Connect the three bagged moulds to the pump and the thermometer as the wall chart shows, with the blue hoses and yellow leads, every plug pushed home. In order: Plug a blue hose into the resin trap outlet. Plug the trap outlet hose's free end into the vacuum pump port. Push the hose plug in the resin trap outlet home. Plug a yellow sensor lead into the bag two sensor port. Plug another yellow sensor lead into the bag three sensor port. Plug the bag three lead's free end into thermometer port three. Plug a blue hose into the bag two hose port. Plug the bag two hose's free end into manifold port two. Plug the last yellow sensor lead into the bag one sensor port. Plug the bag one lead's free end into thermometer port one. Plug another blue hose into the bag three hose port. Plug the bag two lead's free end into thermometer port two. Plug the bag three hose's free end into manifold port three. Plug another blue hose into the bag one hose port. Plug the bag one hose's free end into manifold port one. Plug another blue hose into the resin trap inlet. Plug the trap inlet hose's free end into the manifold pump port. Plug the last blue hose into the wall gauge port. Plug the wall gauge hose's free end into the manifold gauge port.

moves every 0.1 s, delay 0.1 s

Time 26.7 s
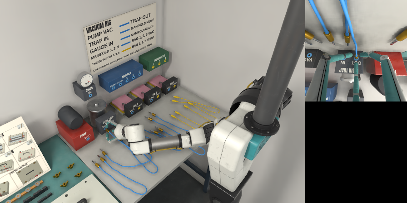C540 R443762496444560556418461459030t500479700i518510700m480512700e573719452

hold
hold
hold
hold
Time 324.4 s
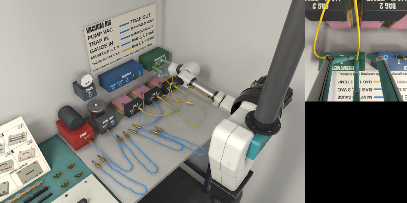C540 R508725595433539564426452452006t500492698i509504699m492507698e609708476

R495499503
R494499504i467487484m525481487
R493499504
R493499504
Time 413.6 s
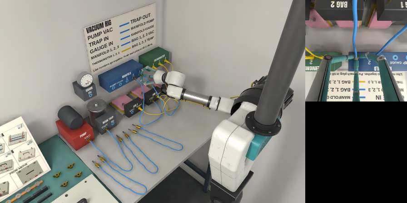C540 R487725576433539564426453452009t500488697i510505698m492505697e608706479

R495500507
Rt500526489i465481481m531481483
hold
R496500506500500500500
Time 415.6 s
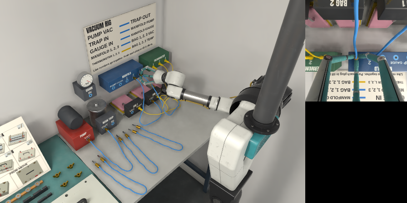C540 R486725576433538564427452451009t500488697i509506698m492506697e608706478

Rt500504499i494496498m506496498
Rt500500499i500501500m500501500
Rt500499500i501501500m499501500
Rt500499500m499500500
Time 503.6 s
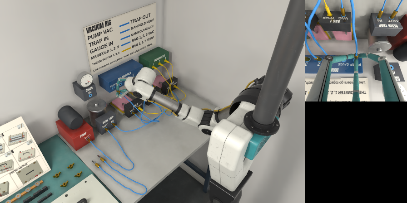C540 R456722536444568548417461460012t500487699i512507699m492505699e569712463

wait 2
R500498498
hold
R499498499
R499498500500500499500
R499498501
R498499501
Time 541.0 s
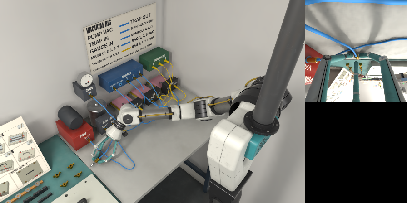C540 R434768456447574458526467409023t500482699i515510699m484509700e562702474

hold
R500502498
Rt500498501i503499501
hold
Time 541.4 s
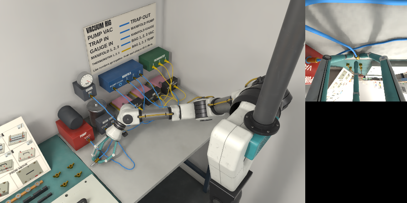C540 R434769456447574458526467409023t500483699i515510699m484509700e562702474

Ri503498501
R500502498500498499500t500504501i498496501m505497500
R500501498500496499500t500504500i497497500
Rt500505500i496496500m505497500
R500501498500497500500t500501500i499498500m501499500
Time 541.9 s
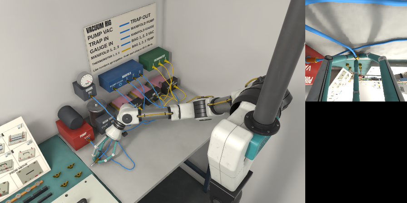C540 R434769456449574457528467410016t500486699i512509700m488507700e562701474

Rt500505499i494495498m506497498
Rt500509497i490492496m511494496
Rm510495496
hold
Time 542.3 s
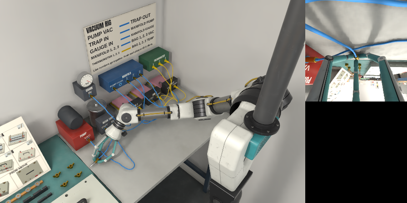C540 R434769456449574456530467410013t500488699i511508700m489506699e561701474

Rt500507497
hold
hold
hold
R500498499
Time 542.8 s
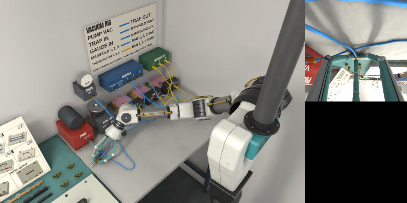C540 R434769456449574456530467410013t500488699i511508700m490506699e561701474

R500497499
R500494499
R501491499t500504499i493495497m505498498
R501488499
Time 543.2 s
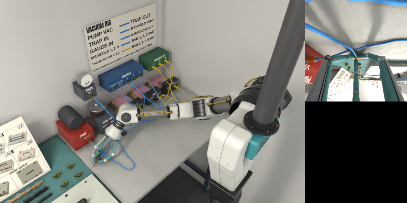C540 R434768456449574456530467410012t500488699i511508700m491505699e561701474

R501488499i493494497
R500489498t500505499m503499499
R499492498
hold
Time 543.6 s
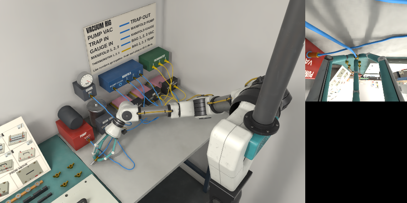C540 R434765456449574456529467410012t500487699i511508700m491505698e562700475

hold
hold
hold
R502495497500503500500
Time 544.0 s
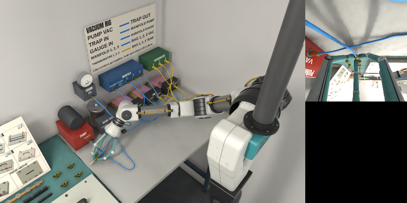C540 R434764456449574456529467410012t500487699i511508700m491505698e561700475

R503490495500506501500i493493496m503500499
R506484492500509502500
R507480491500512503500
R507478491500514503500
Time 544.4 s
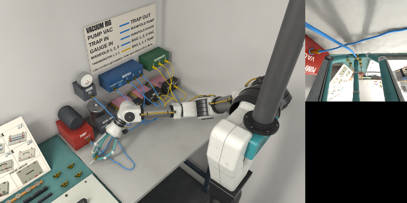C540 R435761455446574460524467408012t500487699i511508699m491505698e565701476

R505477492500516503500
R504478494500517504500
R503478496500517504500
R503479497500517504500
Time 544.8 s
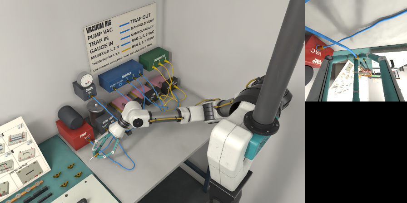C540 R436754453437572470508468406012t500487699i511508699m491505698e572706474

R503480498500517504500t500506498i493492497m502500500
R503482498500517504500
R504483499500517504500
R504483499500517504500
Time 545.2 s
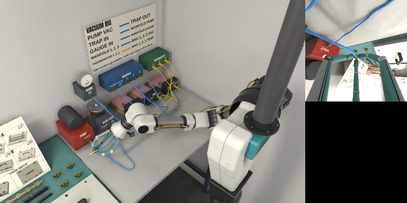C540 R436748454429569483491468406012t500487699i512508699m491506699e577712468

R505483500500517504500
R505483500500517504500
R505484501501517503500
R506483502501517503500
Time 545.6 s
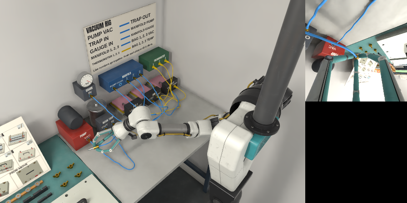C540 R438742455425566497475467409012t500487699i512508699m491506699e579717460

R506483502500517503500
R506482502500517504500
R506482502500517504500
R506481503501517504500e495510469
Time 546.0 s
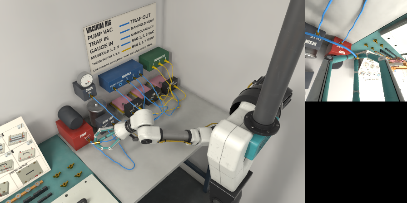C540 R439737456423563511459465415012t500487699i512508699m491506699e580721451

R506481504501517503500
R507481507501517503500
R507480510500517504500
R508480513500517504500
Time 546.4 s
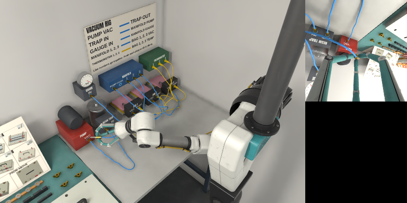C540 R441731459424560526445464424012t500487699i512508699m491506699e578724442

R509479515500517504500
R509478517500517503500
R510479519501518503500
R509479521500518503500
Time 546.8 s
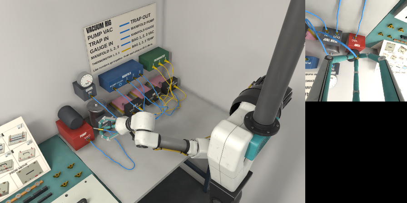C540 R444724466428557540434461436012t500487699i512508699m491506699e575725435

R509480522501517503500i492493497m501499500
R509480521500515503500
R508483519501513503500
R507485514500511503500
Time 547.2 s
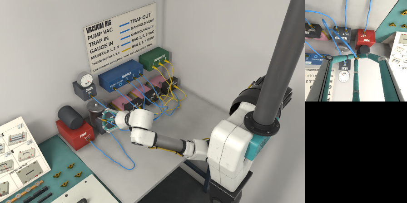C540 R447718474435555552424459449012t500487699i511508699m490505699e571725432

R505489511501509502500
R503492506
hold
hold
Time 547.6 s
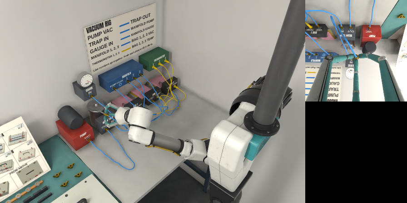C540 R448714478439553559421457456012t500487699i511508699m490505699e568724430

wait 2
R504499503
R507498508500501500500
R512497514500502500500
R515496518
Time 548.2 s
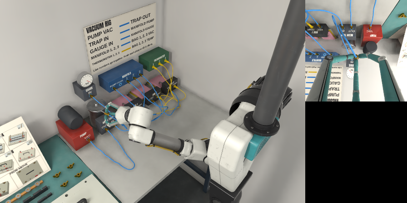C540 R449714480439553559421457456012t500487699i511508699m490505699e569724431

R518496522500503500500
R519495526500503500500
R519495527500503500500
R518496528500503500500
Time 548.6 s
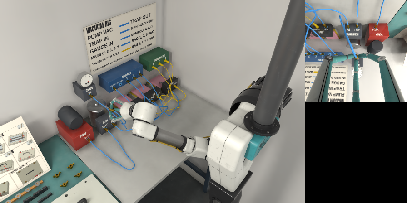C540 R455713487441553560420457459012t500487699i511508699m490505699e572725434

R518497527501503500500
R517498528501503500500i493491497m502500500
R516498528501503500500
R516498528500503500500
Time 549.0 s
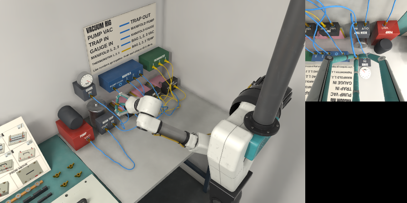C540 R461712496442553562418457461012t500487699i511508699m490505699e575725438

R515498528500503500500
R515498529500503500500
R515499531500503500500
R516500533500503500500
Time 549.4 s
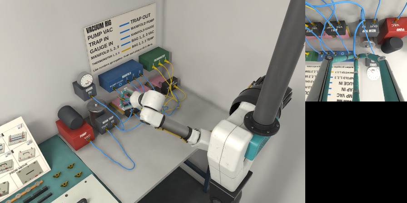C540 R466712507445553564417457464012t500487699i511508699m490505699e578724442

R516501534
R515502534501503500500
R513502534
R510503532500503500500
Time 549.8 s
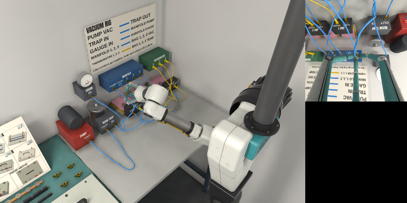C540 R471713518446553566416457467012t500487699i511508699m490505699e581723447

R506504531500503500500
R502504528
R496505525500502500500m503501499
R492506523
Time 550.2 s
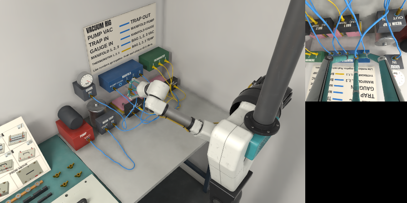C540 R473715529449553568415457469012t500487699i511508699m490505699e582722451

R488510522500502500500
R487514522
R486515520
R487515518501501500500
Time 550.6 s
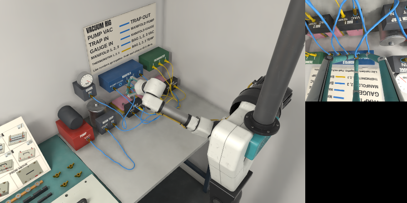C540 R470718538450553568415457471012t500487699i511508699m491506699e579720454

R489512514
R491509510
R495505505
Rm501499500
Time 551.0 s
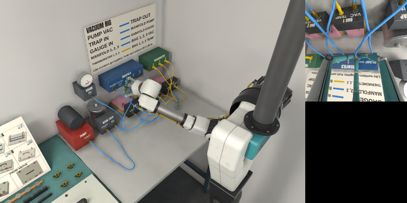C540 R466723543451553569414457472012t500487699i511508699m491506699e576719455

hold
R500499498
hold
hold
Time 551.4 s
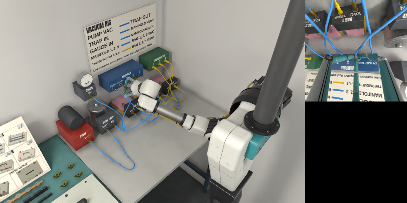C540 R466724544451552569414457471012t500487699i511508699m491505699e576718456

hold
R499498499500499500500
R499499501501497501500
R498499502501496501500
R499500502501496501500
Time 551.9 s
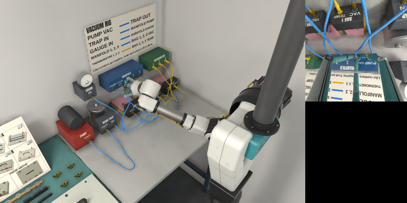C540 R465724544449552569415457470012t500487699i511508699m490505699e576718456

R498499502501497501500
R498499501
R497499501
R497498501
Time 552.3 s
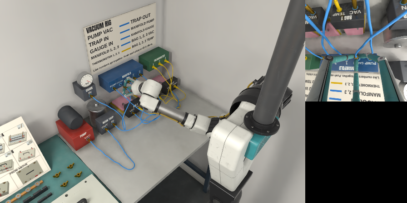C540 R464724545446551567416456467012t500487699i511508699m490505699e578718457

R497498501
R497498501
R497498501
R497498502
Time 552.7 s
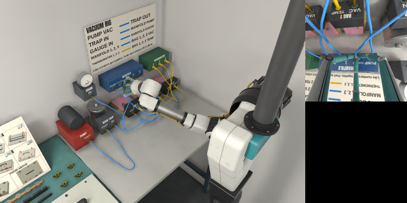C540 R463724546446551567417456467012t500487699i511508699m491505699e577718458

R497499502
R497499502
R498499501
R498498501
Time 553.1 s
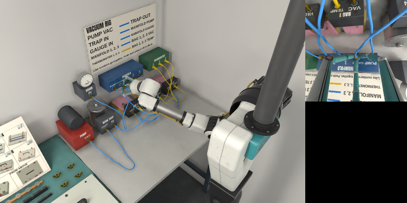C540 R462724547446551567417456467012t500487699i511507699m491505699e576717458

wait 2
Rt500507497i492492496m502499499
Rt500508497i491491496m504498499
Rt500509497m504498498
hold
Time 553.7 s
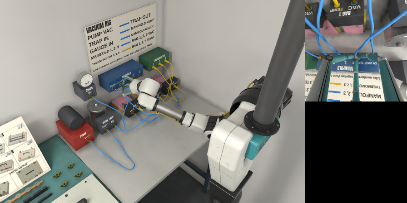C540 R462724548446551567417456467011t500487699i511507699m491505699e575717459

Rt500504499i496495498m502499499
Rt500499500i499500500m500500501
Ri501500500m499501501
Rt500499500i501501500m498501500
Rt500498500i502501500m498501500
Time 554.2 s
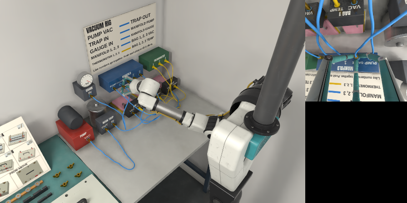C540 R462724548446551567417456467014t500486699i512508699m491505699e575717459

Rt500497500i502501500m497502500
Ri503501500m497502500
Ri502501500
Rt500499500i501500500m497502500
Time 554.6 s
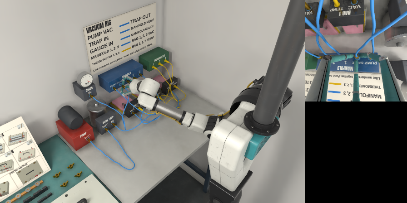C540 R462724548446551567417456467020t500483699i515510699m487507699e575717459

Rt500499500m497502500
R500499498t500498500
R501500497501498501500
R502501497503497503500
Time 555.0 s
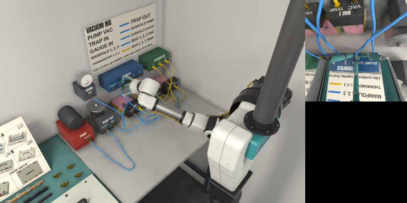C540 R462724548446551567417456467024t500482699i516510699m484509699e575717459

R504502497505496504500
R505502496506495505500
R505502496506494506500
R504502496505494506500
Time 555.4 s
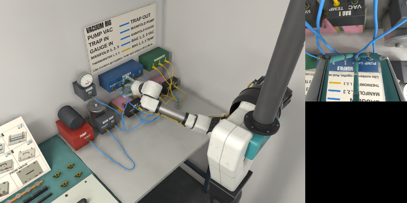C540 R463725547442546567419455462025t500481699i516510699m484510699e580718458

R503502496504496504500
R502501497503497503500
hold
hold
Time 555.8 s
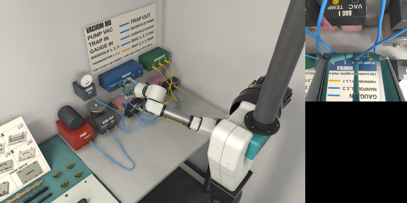C540 R463725546436540566424452455025t500481699i516510699m484510699e585720457

R500499498
hold
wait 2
R499498498t500502500i499499500m501499500
R498498498t500503499i495497498m504497499
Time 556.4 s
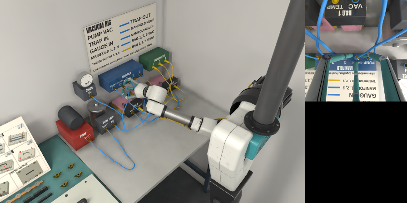C540 R464725546435539566425452454025t500481699i516510699m484510699e586720456

R497497498t500512496i483490494m516491494
Rt500503501i497498501m502499501
R499498499t500496502i503502502m498502502
Rt500507497i488494495m511494496
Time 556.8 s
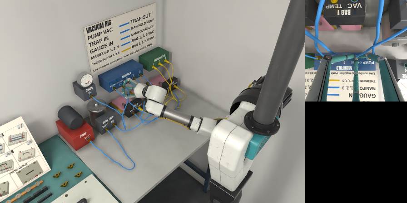C540 R463725546436539566425452455014t500486699i511506699m488506699e585720456

Rt500522491i471484486m529484486
Rt500529488i465480481m535480481
Rt500527489
Ri467479482
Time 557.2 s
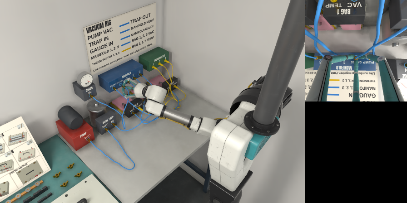C540 R463725546435539566425452454009t500488697i508506698m490506698e585720456

Rt500525490m534480482
hold
R501499499
R501499500
R500499501
R499499502
